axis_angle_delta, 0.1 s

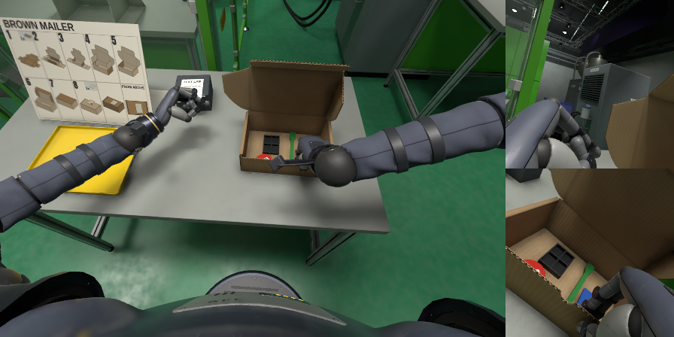R 461 -107 866, 9 1 -100, 99 5 9, 0, tips 16 39 123, 23 51 125, 6 50 124, -10 42 56, -22 42 51. L 594 168 948, 32 -88 -34, -81 -7 -58, 0, tips 21 -44 80, 18 -47 124, 6 -44 74, -10 -40 66, -22 -39 60. Camera 118 5 1388, 52 3 -85, 6 -100 0

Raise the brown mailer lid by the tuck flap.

right position: 0.4 -0.8 -0.1; rotation: -0.07 -0.01 1.00 1.7; thumb: 0.5 3.7 -2.2; index: -0.5 -2.1 -1.1; middle: -0.2 -1.8 -1.1; ring: 0.0 0.1 -0.1; little: 0.1 0.0 0.0
left position: 0.1 0.0 0.1; thumb: 0.0 0.1 -0.1; index: 0.0 -0.1 0.1; ring: 0.0 0.1 0.1; little: 0.0 0.0 0.0
